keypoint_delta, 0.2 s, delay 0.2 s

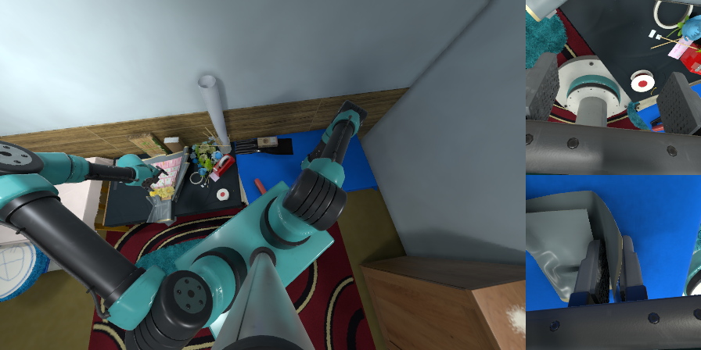R 315 1147 375, 0 100 0, 15 0 -99, 13. L -552 865 305, 0 100 1, 53 0 85, 94. Camera 1165, 0 93 36, 100 0 0

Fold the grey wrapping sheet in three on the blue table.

R499481506502500491502498491 L500500500
